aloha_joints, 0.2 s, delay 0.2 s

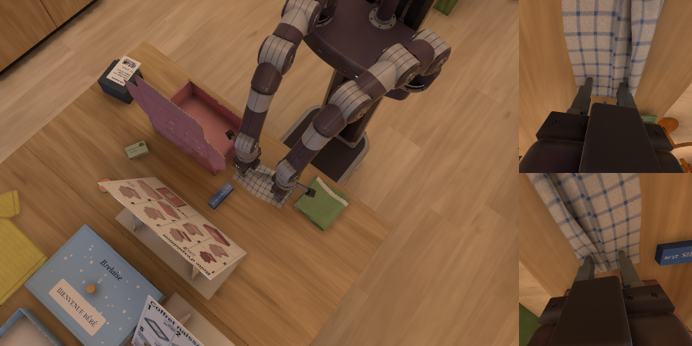R joints -13 79 -2 70 0 34 -77, 539 -77 14, -2 0 -100, 100 0 -2, 46. L joints -13 70 15 62 1 34 -78, 531 77 14, -2 -1 -100, -100 0 2, 46. Torso joints 809. Base. Camera 968 264 1355, -31 -20 -93, -63 78 4
[-0.229, 1.221, 0.259, 1.087, 0.018, 0.595, -1.355, 0.49, -0.228, 1.378, -0.044, 1.230, 0.006, 0.599, -1.350, 0.49, 0.809, 0.000, 0.000, 0.000]

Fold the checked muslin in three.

[-0.230, 1.208, 0.272, 1.108, 0.020, 0.581, -1.356, 0.60, -0.229, 1.370, -0.035, 1.247, 0.015, 0.592, -1.356, 0.60, 0.809, 0.000, 0.000, 0.000]
